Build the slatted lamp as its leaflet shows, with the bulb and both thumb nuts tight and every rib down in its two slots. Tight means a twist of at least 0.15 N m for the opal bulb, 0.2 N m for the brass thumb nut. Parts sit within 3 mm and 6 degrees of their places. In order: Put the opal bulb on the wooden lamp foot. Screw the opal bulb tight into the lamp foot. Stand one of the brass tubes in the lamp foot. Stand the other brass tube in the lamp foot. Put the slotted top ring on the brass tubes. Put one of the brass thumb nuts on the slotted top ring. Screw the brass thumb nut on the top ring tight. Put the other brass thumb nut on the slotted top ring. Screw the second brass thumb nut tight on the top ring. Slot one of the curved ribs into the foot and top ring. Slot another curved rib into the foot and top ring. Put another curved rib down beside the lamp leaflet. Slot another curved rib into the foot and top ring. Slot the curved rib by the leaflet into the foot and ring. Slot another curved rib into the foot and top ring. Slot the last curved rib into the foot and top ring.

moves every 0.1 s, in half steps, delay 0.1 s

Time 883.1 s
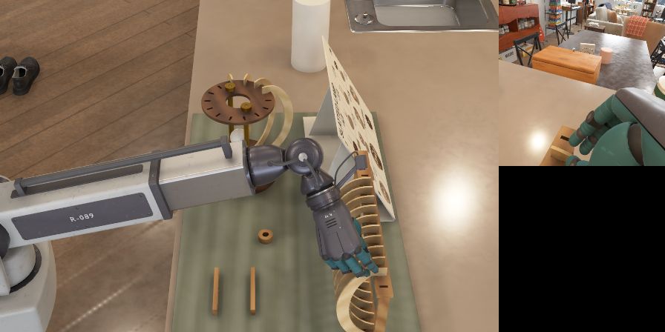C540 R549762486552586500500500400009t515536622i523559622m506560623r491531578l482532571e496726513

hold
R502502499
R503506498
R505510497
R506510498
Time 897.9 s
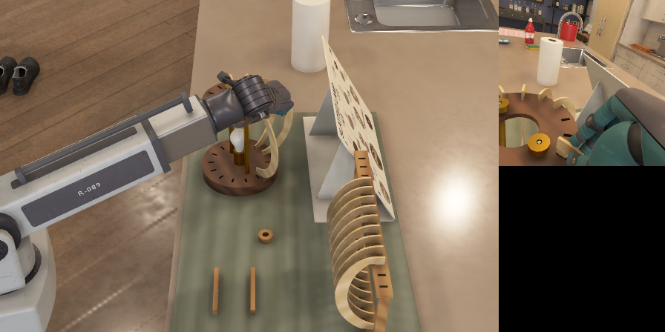C540 R502763606477589539569486571000t516540622i523556622m507553623r492529564l483531556e475729555

hold
hold
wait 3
R503498498
R503496498
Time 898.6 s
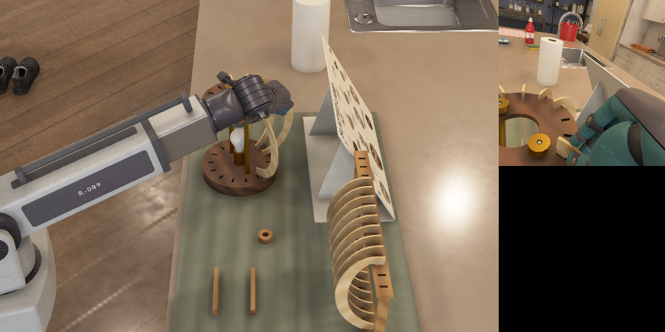C540 R502763607477589539568486572000t516540622i523556622m507553623r492529564l483531556e475729555

hold
R502498499
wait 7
R503500500498498504500
R504500502496496505500
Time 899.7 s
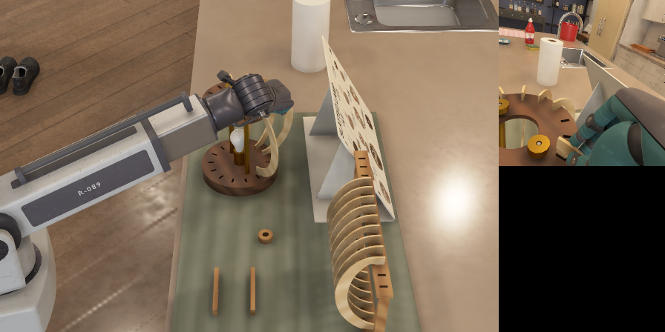C540 R502762607476589539568487572000t516540622i523556622m507553623r492529564l483531556e475728555

R506500501497496502500
hold
hold
hold
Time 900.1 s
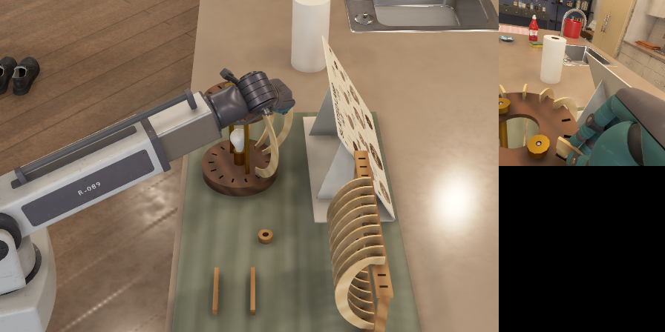C540 R502762607474589537567489573000t516540622i523556622m507553623r492529564l483531556e477728556

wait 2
R502504496
R502506496m498491495
R502506496
R502504499
R502504499
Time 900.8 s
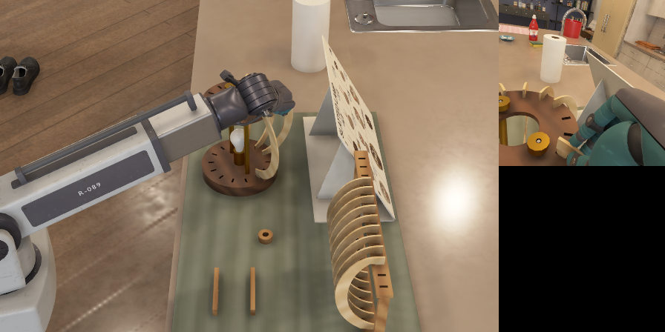C540 R502763607474589537567489573000t515540622i523556622m505553623r492529564l483531556e477729556

R500504497
R500506497
hold
R502504499
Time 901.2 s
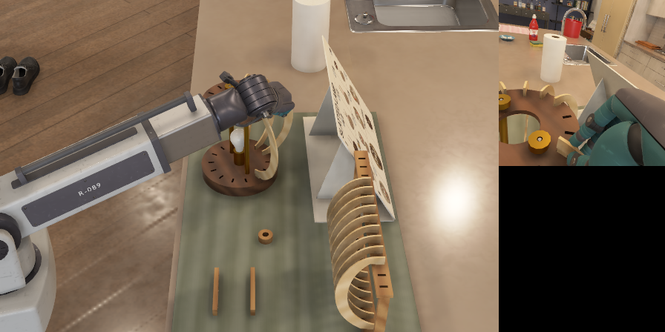C540 R502764607474589537567489573000t515540622i523556622m505553623r492529564l483531556e476730556

R503504498
R503506498i499494498
hold
hold
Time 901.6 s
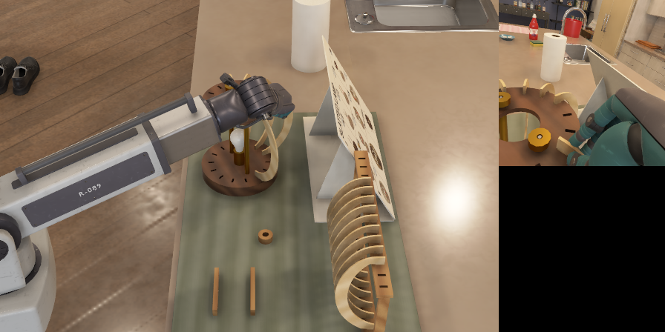C540 R502765607474589537567489573000t515541622i523556622m505553623r492529564l483531556e477730556

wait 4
Rt500507497i499497499m500495498
Rt500501500i500499500m500499500r501500500
Rt500499500i500501500m500501500r500500499
Rr499500500
Rt500499500i500501500m500501500r499500500
Ri500502500m500501500
Rt500496499i500505500m499504499
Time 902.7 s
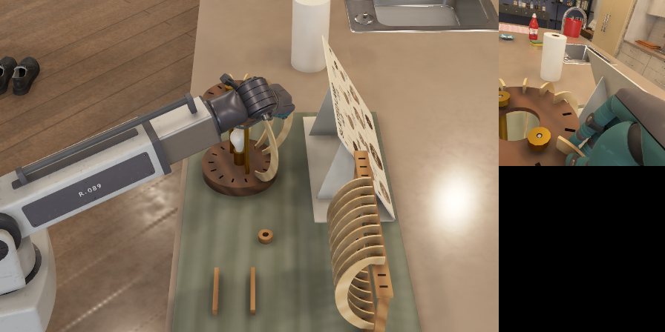C540 R502765607474589537567489573003t516538622i523559622m505555623r492529564l483531556e477730556

Rt499494499i500506500m500507499r500501506l499501504
Ri500505501m501506500r500501508l500500509
Rt500497500r500501508l499500510
Rr499501508l499501507
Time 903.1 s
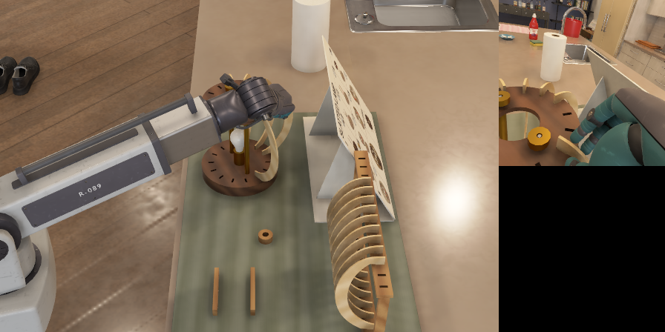C540 R502765607474589537567489573015t515533622i523565623m506561623r492530572l483531564e477730556

Rl499501504
Ri500499500
Ri500498500r500501502l500500504
Ri500497500
R502496499l500501502
R503486498
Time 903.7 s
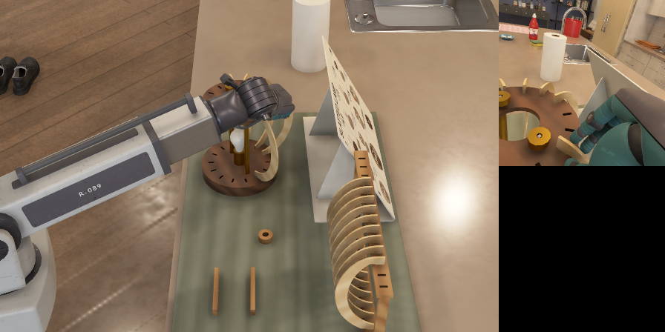C540 R502765607474589537567489573015t515533622i523563623m506562623r491531578l482532570e477730556

R506470491498502501500
R512454482495504503500
R522452465492512506500
R533460442488520511500
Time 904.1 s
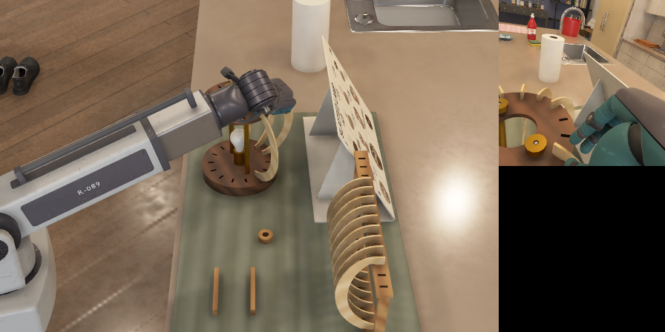C540 R503758604474590535569492572014t515533622i523562623m506562623r491531578l482533570e478722554

R538472429483528514500
R539480428480532514500
R539484431480532514500
R536490430482532513500
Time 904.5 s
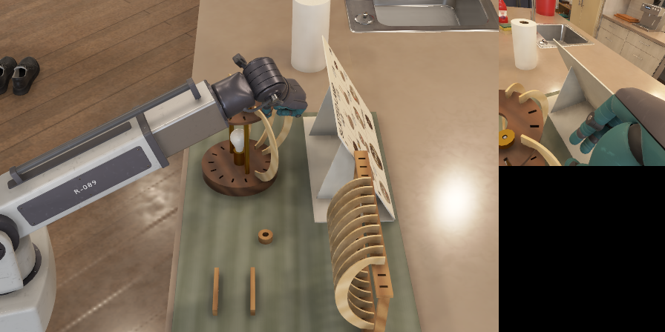C540 R511752590472591530582506556014t515533622i523562623m506562623r491531578l482533570e482714548

R535492431482534513500t500503501i500498500m501498500
R535492431483534514500t500505499i500497500m500497499l501500500
R534492434485534513500t500501500i500499500m500499500l501500501
R533494432484534512500t500501500i500499500
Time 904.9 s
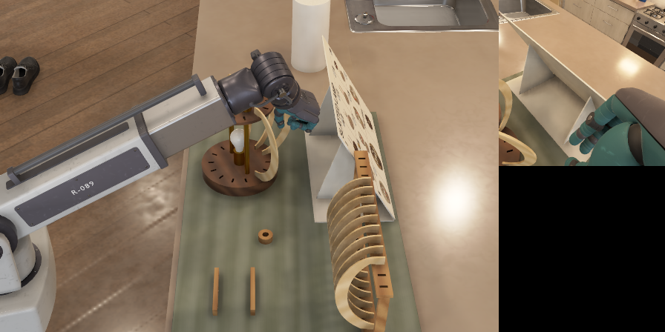C540 R518750574470591527593522530009t515536622i523560622m506560623r491531578l482533570e486709542

R531496434483534510500
R530496435484536509500
R530498435485536510500
R531498436485536510500
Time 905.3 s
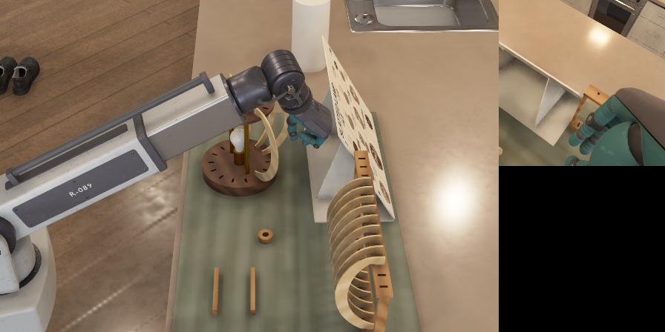C540 R524749560469592525595531503009t515536622i523560622m506560623r491532578l482533571e490705538

R530498439484536509500
R529498440484536509500
R529498440486536508500
R533498442486536508500
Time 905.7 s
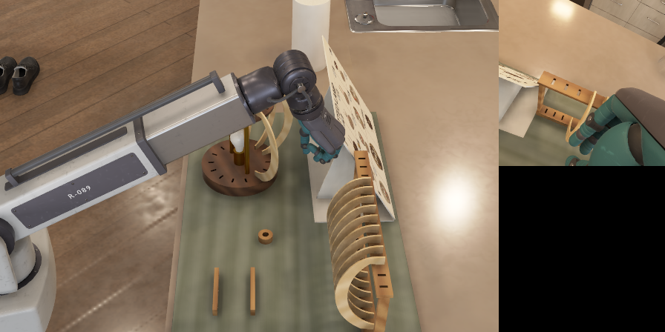C540 R530749547470592524590536476009t515536622i523560622m506560623r491532578l482533571e496702534

R533498442485536506500
R532498441485536506500
R529500440485536506500
R530500442485536503500
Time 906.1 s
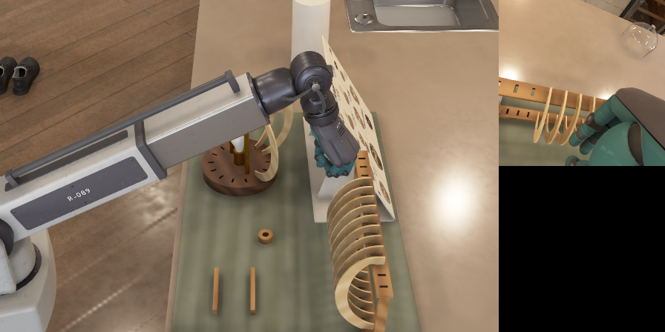C540 R536748535472593523578536449009t515536622i523560622m506560623r491532578l482533571e503701531

R531502444485536503500
R531502444485538503500
R529502445483536504500
R527502444482536503500
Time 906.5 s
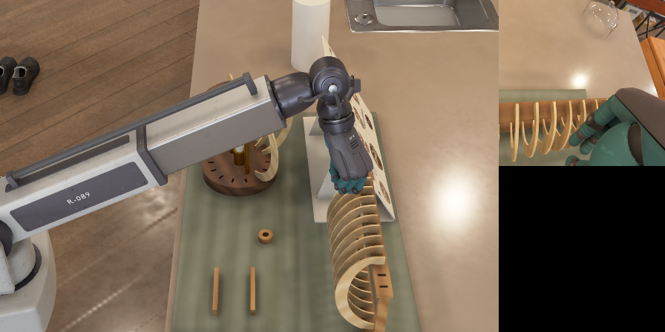C540 R541748525475595521563532429009t515536622i523560622m506560623r491532578l482533571e512701528

R527504444483536500500
R528504446483536500500
R528504446483536500500
R529506445483536500500
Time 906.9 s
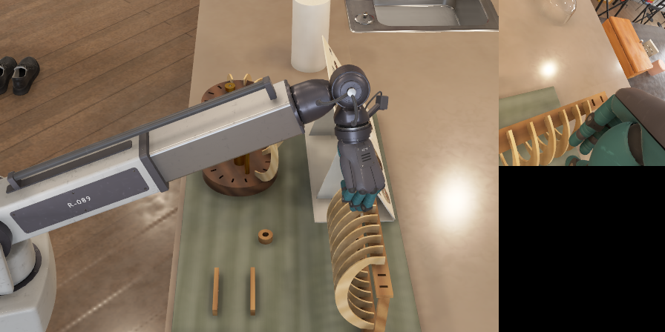C540 R547749513479596515542523412009t515536622i523560622m506560623r491532578l482533571e520702525

R528506446483534500500
R527506444482534498500
R525514445479534498500
R522526445479534498500
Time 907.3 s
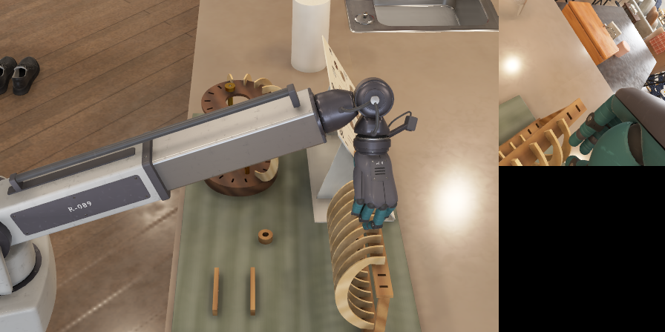C540 R552750501483598508518512402009t515536622i523560622m506560623r491532578l482533571e530706521

R519536454483528497500
R509546471489518498500
R501542487494508499500
R497530495
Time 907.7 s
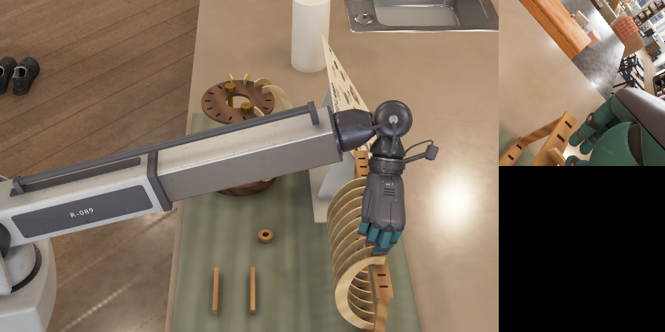C540 R555759492484599501500501400009t515536622i523560622m506560623r491532578l482533571e535715519

R496516498
hold
hold
hold
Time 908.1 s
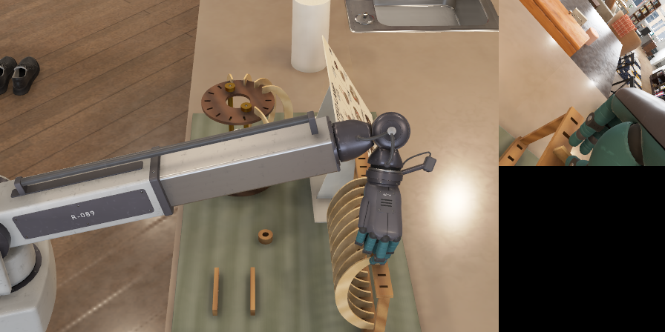C540 R554761492485599501500501400009t515536622i523560622m506560623r491532578l482533571e534717518

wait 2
R500500500
hold
R501500502
hold
R500500500
hold
R500502500498502501500
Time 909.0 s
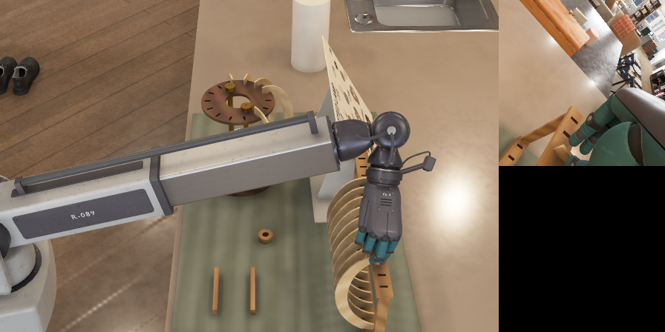C540 R554761492485599501500501400009t515536622i523560622m506560623r491532578l482533571e534717519

R500504503
R501506504
R500510503
R500512500
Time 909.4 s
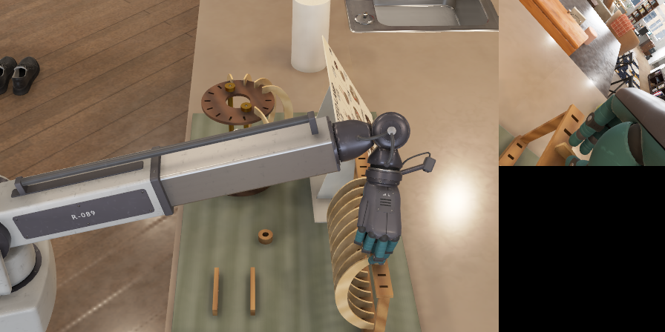C540 R554762493484599500499500400009t515536622i523560622m506560623r491532578l482533571e534718519

R500510500
R500508500
hold
R501502502
